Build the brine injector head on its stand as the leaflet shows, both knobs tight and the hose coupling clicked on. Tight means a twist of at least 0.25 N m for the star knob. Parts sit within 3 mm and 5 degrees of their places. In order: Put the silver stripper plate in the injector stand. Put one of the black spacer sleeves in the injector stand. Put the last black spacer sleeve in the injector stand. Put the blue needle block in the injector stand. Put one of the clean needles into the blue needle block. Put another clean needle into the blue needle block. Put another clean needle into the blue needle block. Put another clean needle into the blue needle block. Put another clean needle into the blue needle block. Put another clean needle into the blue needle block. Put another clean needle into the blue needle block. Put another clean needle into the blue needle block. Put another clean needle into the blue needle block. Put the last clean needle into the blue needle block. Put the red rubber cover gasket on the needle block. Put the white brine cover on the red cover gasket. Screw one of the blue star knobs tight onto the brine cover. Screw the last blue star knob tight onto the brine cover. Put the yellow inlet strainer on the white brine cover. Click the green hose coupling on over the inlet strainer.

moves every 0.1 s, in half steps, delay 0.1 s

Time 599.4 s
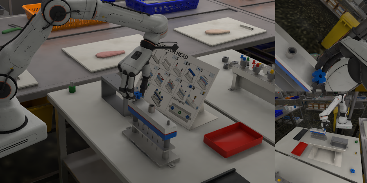C528 R506693611501600501430502429037t522534677i534592678m509593677r486561579l469559572e428605607

Rt499489499i500514500m500512500
R499498498t499492499m500510500r500497510l501497508
Rt500498500m500505500r500499506l501498506
Rr500500505l500500505
Rr500500503l500500502
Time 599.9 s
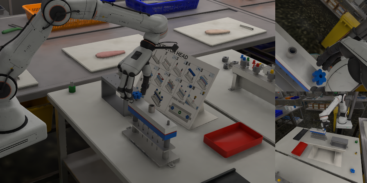C528 R506693611501600501430502429059t521525676i534606678m509605677r486558589l470556581e428605607

Rt500501500r500500503l500500503
hold
Rr500499502
Rr500499502l501500501
hold
R498498501500496500500
R498498501501490502500
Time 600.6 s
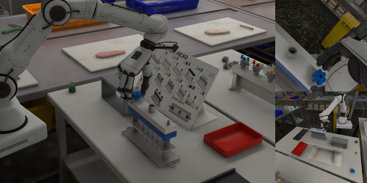C528 R506693611501600501430502429058t521527677i534606678m509606678r486557594l470556584e428605607

R498496501501482502500
R498494501500472500500
R498492501500464500500
R499494498498462501500
R499496498499464498500
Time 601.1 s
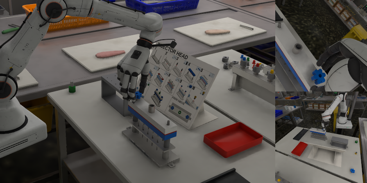C528 R506692612499600502450501414058t521527677i534606678m509606678r486557594l470556584e424602607

R497496499499464498500
R497496499499464498500
R498496501500464500500
R498498501500464500500
R497498499499464498500
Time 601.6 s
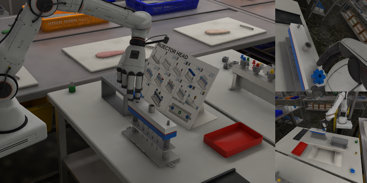C528 R506692612499600501483501401058t521527677i534606678m509606678r486557594l470556584e416597606

R497498497499464498500
R497496499499464498500
R498496501500464500500
R498498501500464500500
R500498500501464497500
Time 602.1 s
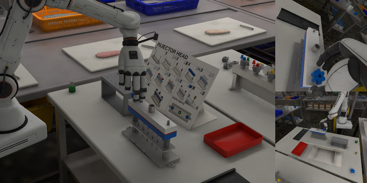C528 R505692611498600501519501402058t521527677i534606678m509606678r486557594l470556584e407592604

R499498498501464497500
R497498499500464500500
R497498499500466500500
R500498500501464497500
R500498500501464497500
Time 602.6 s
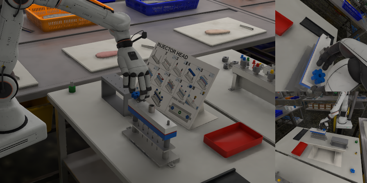C528 R505692611498600500551501414058t521527677i534606678m509606678r486557594l470556584e398588599

R497496499499464498500
R497496499500464500500
R497498499502464499500
R499498498501464497500
R497498499501464497500
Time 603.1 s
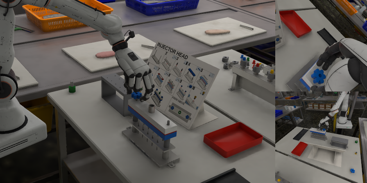C528 R505692611498600500578501437058t521527677i534606678m509606678r486557594l470556584e389586595

R498498501502464499500
R499498498500464500500
R499498498500464500500
R499498498502464499500
R500498500502464499500
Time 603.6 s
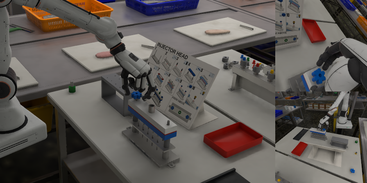C528 R505692611498600499595502469058t521527677i534606678m509606678r486557594l470556584e383585592

R500498500502464499500
R500498500502464499500
R499498498502466499500
R499500498502466499500
R499500498502466499500
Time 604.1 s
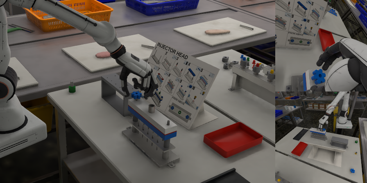C528 R505692611499600498600502503058t521527677i534606678m509606678r486557594l470556584e380585590

R498500501502466499500
R498498501502466499500
R500498500503466501500
R500498500503464501500
R498498501503464501500
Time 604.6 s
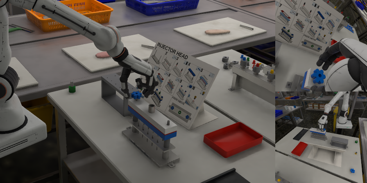C528 R505691610499600498593501536058t521527677i534606678m509606678r486557594l470556584e382585590

R498498501503464501500
R501498502503464501500
R501500502503464501500
R498500501503464501500
R498498501503464501500
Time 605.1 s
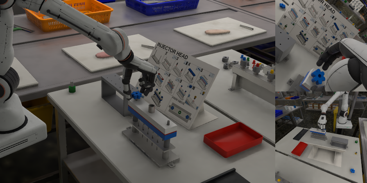C528 R506691610500600498575501566058t521527677i534606678m509606678r486557594l470556584e388586589

R498500501501462502500
R498500501501464502500
R498500501501464502500
R497500499501462502500
R497500499501462502500
